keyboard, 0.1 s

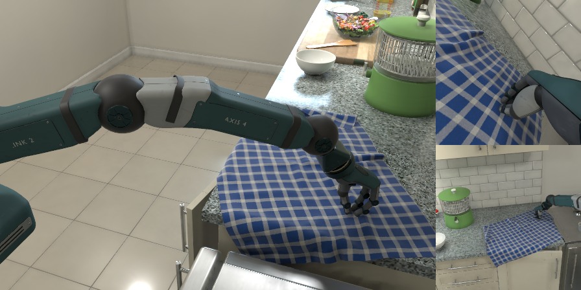R 300 598 662, 1 100 0, 99 -1 11, 2, tips 15 38 124, 21 55 125, 4 55 125. Camera 1523, 0 55 84, 100 -1 0

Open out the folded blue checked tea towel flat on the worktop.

-
